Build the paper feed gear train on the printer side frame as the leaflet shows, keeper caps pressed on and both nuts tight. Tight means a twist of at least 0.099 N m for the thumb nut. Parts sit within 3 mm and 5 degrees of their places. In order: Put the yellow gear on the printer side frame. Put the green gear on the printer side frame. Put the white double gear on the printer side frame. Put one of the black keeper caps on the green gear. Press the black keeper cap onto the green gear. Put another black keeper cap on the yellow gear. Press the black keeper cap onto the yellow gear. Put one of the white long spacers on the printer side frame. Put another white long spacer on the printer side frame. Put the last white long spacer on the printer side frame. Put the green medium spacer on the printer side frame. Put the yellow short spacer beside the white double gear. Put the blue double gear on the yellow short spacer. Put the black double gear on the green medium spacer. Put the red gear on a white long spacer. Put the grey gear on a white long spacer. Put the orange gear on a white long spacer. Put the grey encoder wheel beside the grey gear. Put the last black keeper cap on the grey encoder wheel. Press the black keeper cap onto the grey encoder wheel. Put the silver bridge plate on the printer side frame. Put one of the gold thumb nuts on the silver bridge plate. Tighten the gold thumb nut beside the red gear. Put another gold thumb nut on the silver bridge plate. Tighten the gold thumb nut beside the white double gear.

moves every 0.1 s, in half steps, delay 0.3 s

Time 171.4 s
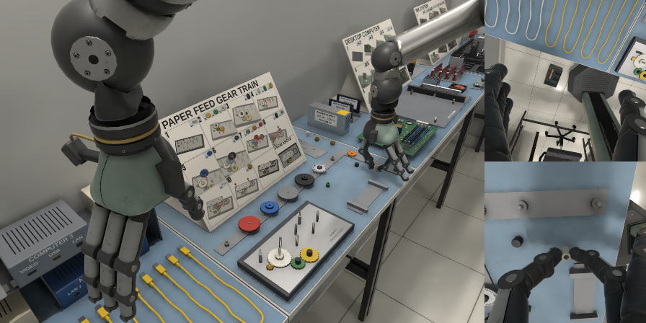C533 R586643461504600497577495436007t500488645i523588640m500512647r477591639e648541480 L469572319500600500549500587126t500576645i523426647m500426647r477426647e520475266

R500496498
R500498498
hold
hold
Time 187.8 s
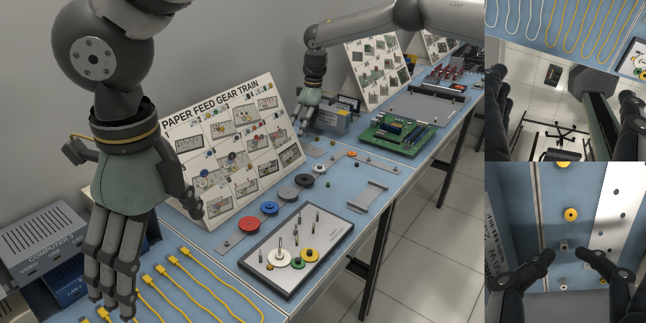C533 R547642523495600494439492421023t500479645i523602629m500520647r477603629e601542479 L469572319500600500549500587126t500576645i523426647m500426647r477426647e520475265

R502510496
R502508498
R502506498
R502506498
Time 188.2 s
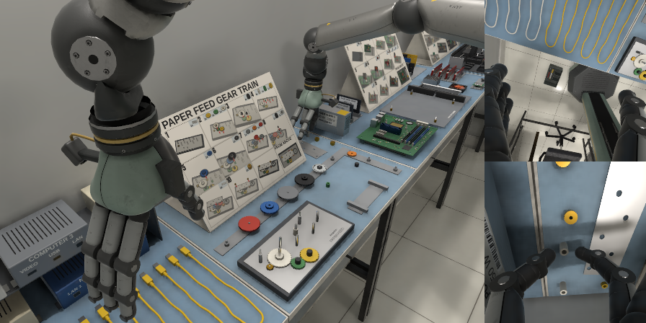C533 R547645522495600494439492421023t500479645i523602629m500520647r477603629e601543479 L469572319500600500549500587126t500576645i523426647m500426647r477426647e520475265

R502504498
hold
hold
Rt500502499m500498499
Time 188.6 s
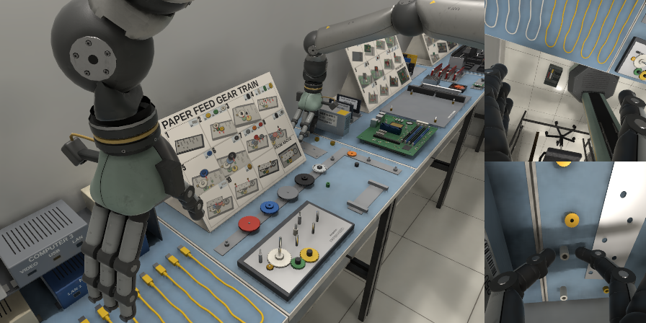C533 R547647522495600494439492421023t500479645i523602629m500520647r477603629e600545478 L469572319500600500549500587126t500576645i523426647m500426647r477426647e520475265

Rt500505499m500495499
Rt500506500m500494500
R500496498t500505500
Rt500505500m500495500
Rt500505500m500494500
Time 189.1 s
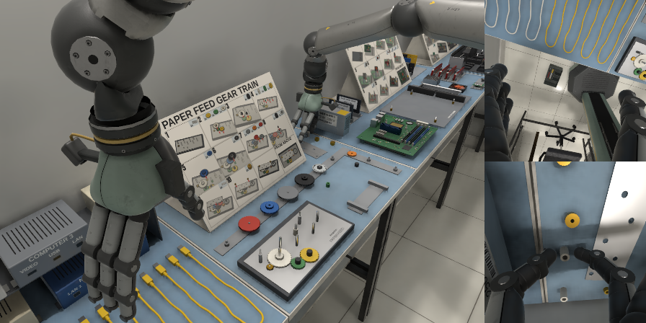C533 R547647522495600494439492421018t500481645i523602629m500517646r477603629e600545478 L469572319500600500549500587126t500576645i523426647m500426647r477426647e520475265

Rt500505500m500494500
Rt500501499m500498499
Rt500504498i500497503m500493497r500496503
Ri500494505m500493496r500494505
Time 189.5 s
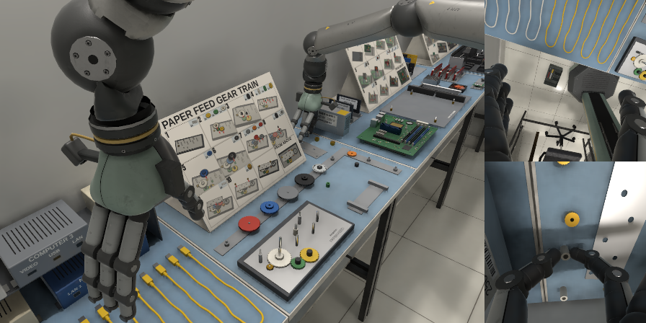C533 R547647522495600494439492421008t500486645i523602629m500512647r477603629e600545478 L469572319500600500549500587126t500576645i523426647m500426647r477426647e520475265

Rt500506498m500492497r500494505
Ri500494505r500494505
Ri500494505r500494505
Ri500494504r500493505
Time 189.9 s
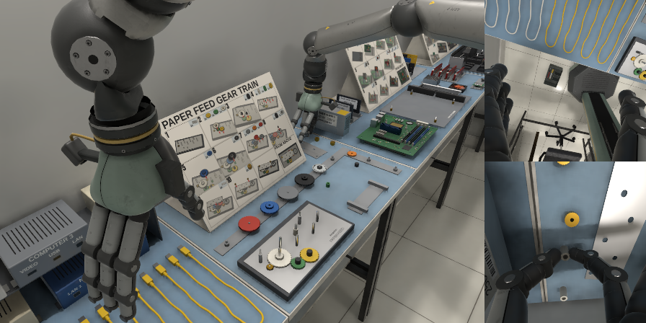C533 R547647522495600494439492421007t500487645i523599632m500511647r477599632e600545478 L469572319500600500549500587126t500576645i523426647m500426647r477426647e520475265

Ri500498502r500494504
hold
Ri500498501r500496502
Ri500499501
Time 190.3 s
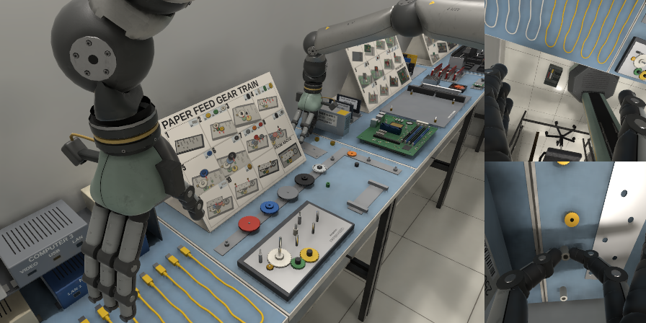C533 R547647522495600494439492421007t500487645i523591638m500511647r477591638e600545478 L469572319500600500549500587126t500576645i523426647m500426647r477426647e520475265

hold
Ri500499501
Ri500501499
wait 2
R502496498
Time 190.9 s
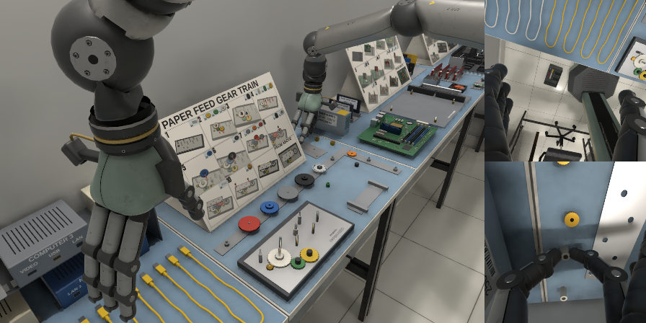C533 R547647522495600494439492421007t500487645i523592638m500511647r477587640e600545478 L469572319500600500549500587126t500576645i523426647m500426647r477426647e520475265

R502492498
R502488498
R502484498
R502482498
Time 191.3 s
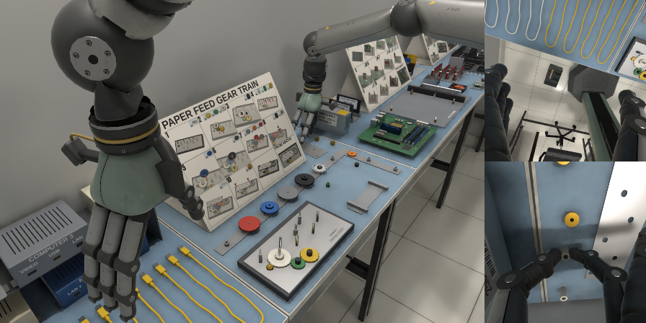C533 R547647522495600494439492421007t500487645i523589640m500511647r477587640e600545478 L469572319500600500549500587126t500576645i523426647m500426647r477426647e520475265

R502482498
R502482498
R502482498
R502486498
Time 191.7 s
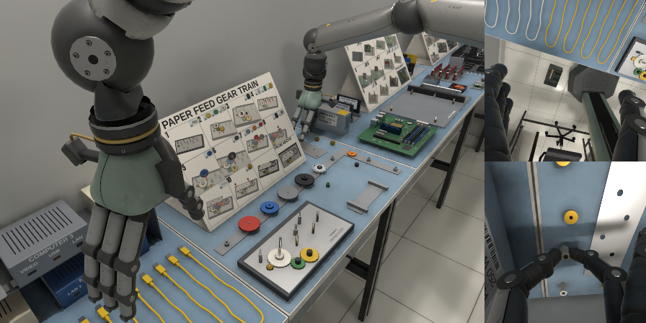C533 R547644522495600494439492421007t500487645i523589640m500511647r477587640e601543479 L469572319500600500549500587126t500576645i523426647m500426647r477426647e520475265

R502490498e494492496
hold
hold
hold
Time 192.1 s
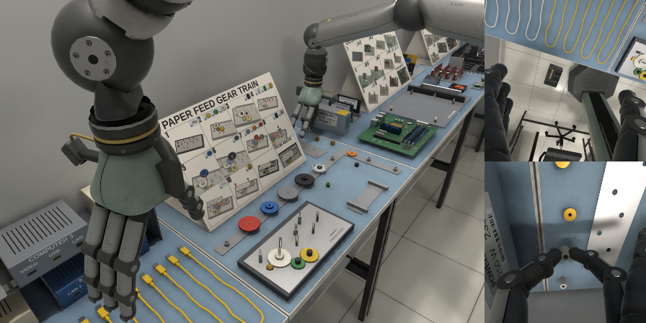C533 R547641523495600494439492421007t500487645i523589640m500511647r477587640e601542479 L469572319500600500549500587126t500576645i523426647m500426647r477426647e520475265

R502498496
R500494496
R502486494
R502476492
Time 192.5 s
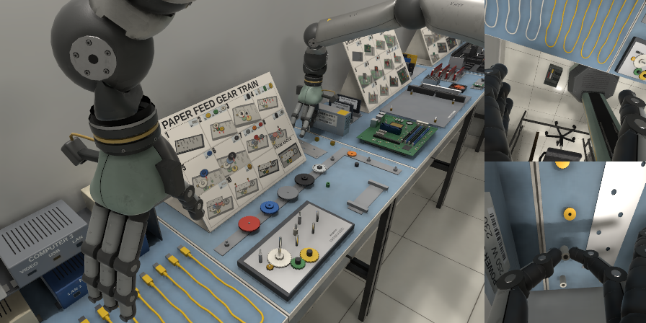C533 R547641522495600494439492421007t500487645i523589640m500511647r477587640e601541479 L469572319500600500549500587126t500576645i523426647m500426647r477426647e521475265

R501468490
R503458484
R511454477
R528460468
